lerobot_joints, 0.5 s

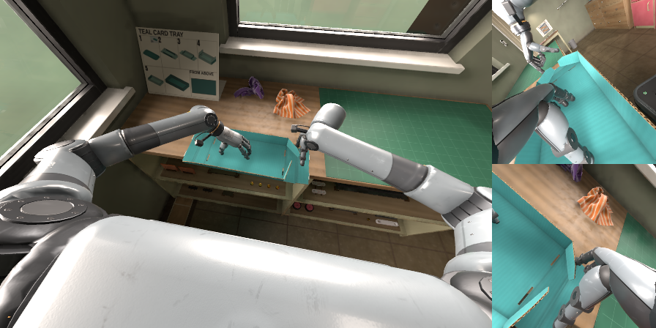R joints 42 54 -60 112 49 -78 63, 517 -147 862, -37 -1 -93, 93 0 -37, 71, tips 17 -13 122, 29 106 124, 6 44 75, -13 40 67. L joints 35 56 -52 102 92 -54 -52, 500 130 817, -1 -4 -100, -5 100 -3, 96, tips 17 11 121, 29 -106 123, 6 -107 125, -18 -107 121. Torso joints 684. Base. Head 10 60. Camera 111 10 1422, 49 9 -86, 17 -98 0
{"right_j1.pos": 41.5, "right_j2.pos": 54.0, "right_j3.pos": -59.8, "right_j4.pos": 111.8, "right_j5.pos": 48.7, "right_j6.pos": -78.2, "right_j7.pos": 63.5, "right_grip.pos": 74, "right_thumb_x.pos": 17.4, "right_thumb_y.pos": -12.6, "right_thumb_z.pos": 121.6, "right_index_x.pos": 29.0, "right_index_y.pos": 105.6, "right_index_z.pos": 123.6, "right_middle_x.pos": 5.6, "right_middle_y.pos": 43.6, "right_middle_z.pos": 75.1, "right_ring_x.pos": -13.1, "right_ring_y.pos": 40.1, "right_ring_z.pos": 66.9, "left_j1.pos": 34.7, "left_j2.pos": 55.6, "left_j3.pos": -52.4, "left_j4.pos": 102.0, "left_j5.pos": 92.2, "left_j6.pos": -54.4, "left_j7.pos": -51.8, "left_grip.pos": 100, "left_thumb_x.pos": 17.2, "left_thumb_y.pos": 10.6, "left_thumb_z.pos": 121.4, "left_index_x.pos": 29.1, "left_index_y.pos": -106.0, "left_index_z.pos": 123.5, "left_middle_x.pos": 5.6, "left_middle_y.pos": -107.1, "left_middle_z.pos": 125.1, "left_ring_x.pos": -18.0, "left_ring_y.pos": -107.0, "left_ring_z.pos": 121.0, "t1.pos": 684.1, "forward.pos": 0.0, "left.pos": 0.0, "turn_left.pos": 0.0, "pan.pos": 10.0, "tilt.pos": 60.1}

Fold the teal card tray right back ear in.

{"right_j1.pos": 42.9, "right_j2.pos": 49.2, "right_j3.pos": -61.5, "right_j4.pos": 112.7, "right_j5.pos": 46.8, "right_j6.pos": -82.0, "right_j7.pos": 67.8, "right_grip.pos": 74, "right_thumb_x.pos": 17.3, "right_thumb_y.pos": -12.6, "right_thumb_z.pos": 121.6, "right_index_x.pos": 29.2, "right_index_y.pos": 104.9, "right_index_z.pos": 123.9, "right_middle_x.pos": 5.6, "right_middle_y.pos": 43.6, "right_middle_z.pos": 75.2, "right_ring_x.pos": -13.1, "right_ring_y.pos": 40.1, "right_ring_z.pos": 67.0, "left_j1.pos": 34.8, "left_j2.pos": 54.1, "left_j3.pos": -53.9, "left_j4.pos": 99.1, "left_j5.pos": 92.0, "left_j6.pos": -55.6, "left_j7.pos": -53.2, "left_grip.pos": 89, "left_thumb_x.pos": 13.5, "left_thumb_y.pos": 7.8, "left_thumb_z.pos": 122.4, "left_index_x.pos": 29.1, "left_index_y.pos": -106.0, "left_index_z.pos": 123.5, "left_middle_x.pos": 5.6, "left_middle_y.pos": -93.1, "left_middle_z.pos": 127.1, "left_ring_x.pos": -18.0, "left_ring_y.pos": -107.0, "left_ring_z.pos": 121.0, "t1.pos": 682.9, "forward.pos": 0.0, "left.pos": 0.0, "turn_left.pos": 0.0, "pan.pos": 9.9, "tilt.pos": 60.0}
